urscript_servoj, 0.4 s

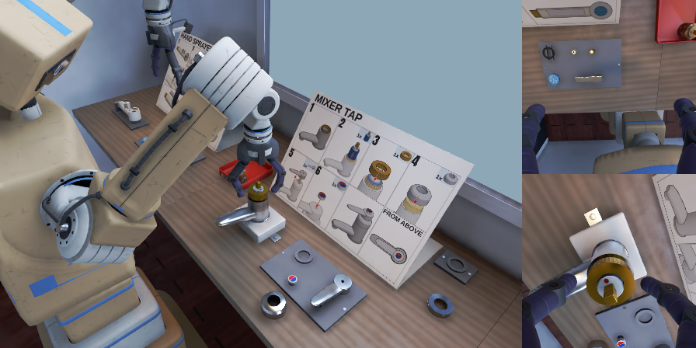R joints 143 18 -133 105 -55 39 -162, 397 -214 115, 0 0 -100, 89 -46 0, 64, tips 0 -41 145, 0 40 146. L joints 154 1 -126 75 -84 66 -123, 382 148 271, 0 0 -100, 0 -100 0, 126, tips 0 75 146, 0 -74 147. Torso joints 380. Base. Camera -17 -727 677, 50 61 -62, 77 -64 0
servoj([2.5027, 0.3206, -2.3203, 1.8307, -0.9626, 0.6833, -2.8293]) # right
rq_move(125) # right
set_thumb([0.000, -0.041, 0.145]) # right
set_index([0.000, 0.040, 0.146]) # right
servoj([2.6958, 0.0138, -2.1967, 1.3137, -1.4591, 1.1527, -2.1432]) # left
rq_move(0) # left
set_thumb([0.000, 0.075, 0.146]) # left
set_index([0.000, -0.074, 0.147]) # left
set_torso([0.380])
set_base([0.000, 0.000, 0.0000])

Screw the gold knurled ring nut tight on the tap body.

servoj([2.5027, 0.3208, -2.3201, 1.8307, -0.9629, 0.6834, -2.8276]) # right
rq_move(149) # right
set_thumb([0.000, -0.034, 0.146]) # right
set_index([0.000, 0.033, 0.146]) # right
set_base([0.000, 0.000, 0.0001])
